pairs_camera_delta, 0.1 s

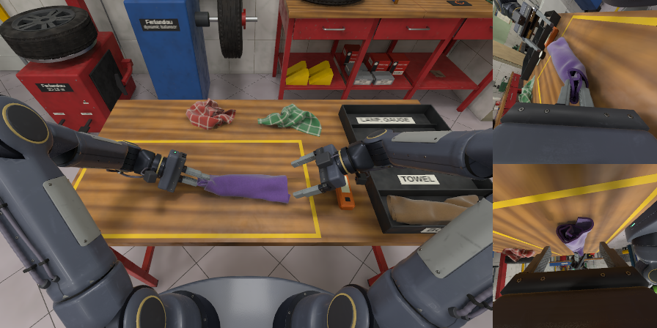R 144 41 651, -77 35 53, -7 79 -61, 95. L -126 50 691, 90 31 31, -40 87 30, 15. Base. Head 0 52. Camera 616, 0 -61 -79

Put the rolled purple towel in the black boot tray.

R: position x=-15 y=-4 z=-4 rotation rx=-0.1 ry=+4.3 rz=-3.4 | L: position x=+0 y=+0 z=+0 rotation rx=-0.2 ry=-0.1 rz=+0.0 grip=-6 | base forward=+0 left=+0 turn_left=+0.0 | head pan=+0.1 tilt=+0.0
